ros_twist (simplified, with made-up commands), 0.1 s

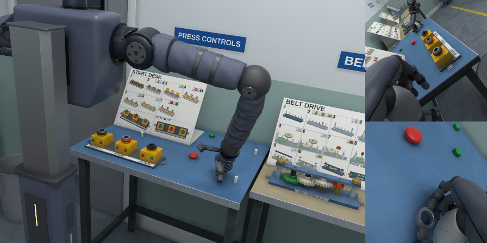R 320 -444 -3, 0 0 -100, 94 35 0, 18, tips 17 22 107, 17 67 108, 7 43 74, -10 40 66, -21 39 60. L 398 359 171, -5 -26 -97, 16 95 -26, 19, tips 15 -23 125, 15 -70 125, 6 -43 74, -10 -41 66, -22 -39 59. Camera -843 -676 700, 88 30 -38, 36 -93 8

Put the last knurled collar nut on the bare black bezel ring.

right_twist: {linear: {x: 0.000, y: 0.000, z: 0.000}, angular: {x: 0.00, y: 0.00, z: 0.00}}
right_gripper: {position: 0.001}
right_thumb: {thumb_x: 0.005, thumb_y: 0.030, thumb_z: -0.009}
right_index: {index_x: 0.009, index_y: -0.030, index_z: -0.014}
right_middle: {middle_x: 0.000, middle_y: 0.000, middle_z: -0.010}
right_ring: {ring_x: 0.000, ring_y: 0.000, ring_z: -0.010}
right_little: {little_x: 0.000, little_y: 0.000, little_z: -0.010}
left_twist: {linear: {x: 0.000, y: 0.000, z: 0.000}, angular: {x: 0.00, y: 0.00, z: 0.00}}
left_gripper: {position: 0.019}
left_thumb: {thumb_x: 0.000, thumb_y: 0.000, thumb_z: 0.000}
left_index: {index_x: 0.000, index_y: 0.000, index_z: 0.000}
left_middle: {middle_x: 0.000, middle_y: 0.000, middle_z: 0.000}
left_ring: {ring_x: 0.000, ring_y: 0.000, ring_z: 0.000}
left_little: {little_x: 0.000, little_y: 0.000, little_z: 0.000}
